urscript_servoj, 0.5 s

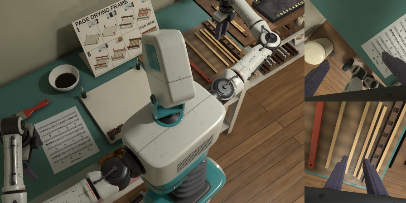R joints 108 88 -101 76 -90 97 -15, 365 -632 148, 0 1 -100, 4 -100 -1, 38. L joints 94 83 -74 115 99 -108 84, 353 405 214, 0 0 -100, 77 -64 0, 128. Torso joints 343. Base. Camera -356 416 1438, 42 -35 -84, -66 -75 -2
servoj([1.8861, 1.5405, -1.7700, 1.3231, -1.5788, 1.6899, -0.2595]) # right
rq_move(180) # right
servoj([1.6394, 1.4537, -1.2870, 2.0130, 1.7348, -1.8818, 1.4654]) # left
rq_move(0) # left
set_torso([0.343])
set_base([0.000, 0.000, 0.0000])

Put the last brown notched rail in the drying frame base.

servoj([1.9761, 1.3644, -1.9679, 0.8350, -1.5133, 1.6255, -0.4138]) # right
servoj([1.5615, 1.4494, -1.2004, 2.0122, 1.7301, -1.8948, 1.4679]) # left
set_base([0.000, 0.000, 0.0001])
